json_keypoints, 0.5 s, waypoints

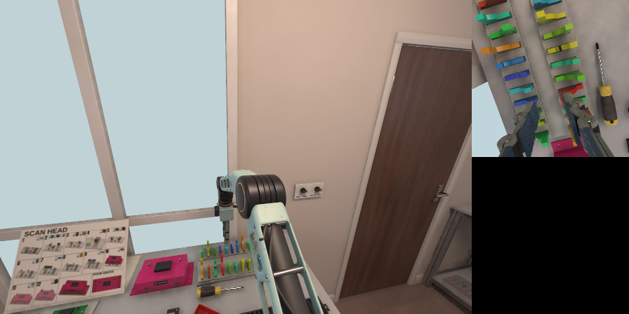R 635 43 178, 0 0 -100, -100 1 0, 36. Base. Camera 10 116 757, 94 -18 -27, -19 -98 0
{"arm": {"points": [635.0, 43.0, 297.9, 663.4, 42.9, 177.9, 607.3, 43.5, 177.8]}, "base": [0.0, 0.0, 0.000]}

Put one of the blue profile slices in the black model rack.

{"arm": {"points": [636.5, 44.2, 297.5, 664.7, 44.0, 177.5, 608.6, 44.6, 177.4]}, "base": [6.5, 4.8, 0.000]}
